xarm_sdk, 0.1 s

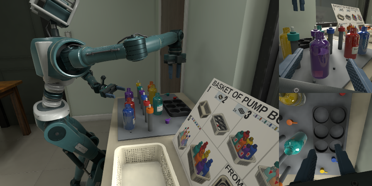R 520 -410 1026, 0 0 -100, 97 -22 0, 36. L 298 -154 911, 31 -95 2, -93 -30 -21, 84. Base. Camera -114 -1010 1241, 52 78 -34, 82 -57 -4
right.set_servo_cartesian([520.3, -410.4, 1025.5, -179.7, 0.1, 77.0])
right.set_gripper_position(276)
left.set_servo_cartesian([298.1, -153.9, 911.5, -84.5, -77.6, -167.6])
left.set_gripper_position(649)
base.move(0.0, 0.0, 0.0)

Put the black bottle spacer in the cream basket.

right.set_servo_cartesian([530.7, -420.6, 999.5, -179.7, 0.1, 70.5])
left.set_servo_cartesian([297.3, -153.0, 901.5, -81.2, -83.1, -164.8])
